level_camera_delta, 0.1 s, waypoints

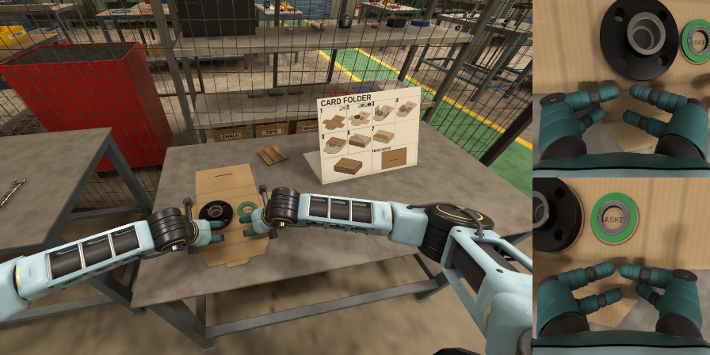R -23 570 366, -29 89 35, 93 17 33, 4, tips 19 -14 109, 19 6 105, -19 27 115, -19 -6 106. L -175 570 330, 8 89 45, 98 -17 15, 10, tips 19 17 109, 19 -10 107, -19 -30 114, -19 10 107. Base. Camera 583, 0 70 71, 100 0 0

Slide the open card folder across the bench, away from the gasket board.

R508500461499500502537t500485504i500523508m500501498r500477507 L521501467500498497530t500512504i500482506m500500498r500519506 B500500499
